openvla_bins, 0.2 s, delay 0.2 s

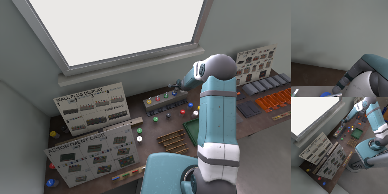R 228 -53 993, -14 54 83, 28 -78 56, 0, tips 13 34 124, 16 55 126, 7 44 71. Base. Camera 910, 0 -58 -82

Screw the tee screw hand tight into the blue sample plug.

128 128 128 128 128 128 7 126 124 128 128 131 128 128 128 128 128 128 128
